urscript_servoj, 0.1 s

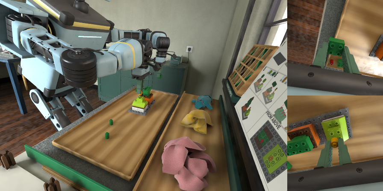R joints 102 14 -76 97 75 -102 79, 469 -14 113, 0 0 -100, 1 -100 0, 14. L joints 123 57 -98 110 90 -85 56, 482 287 131, 0 0 -100, 4 -100 0, 31. Torso joints 387. Base. Camera 721 -639 373, -32 86 -39, 93 37 7
servoj([1.7767, 0.2527, -1.3243, 1.7015, 1.3104, -1.7716, 1.3811]) # right
rq_move(222) # right
servoj([2.1452, 0.9910, -1.7146, 1.9273, 1.5792, -1.4826, 0.9735]) # left
rq_move(184) # left
set_torso([0.387])
set_base([0.000, 0.000, 0.0000])

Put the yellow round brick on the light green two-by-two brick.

servoj([1.7653, 0.2476, -1.3318, 1.7011, 1.2984, -1.7615, 1.3846]) # right
rq_move(255) # right
servoj([2.1449, 0.9918, -1.7145, 1.9274, 1.5792, -1.4821, 0.9728]) # left
rq_move(254) # left
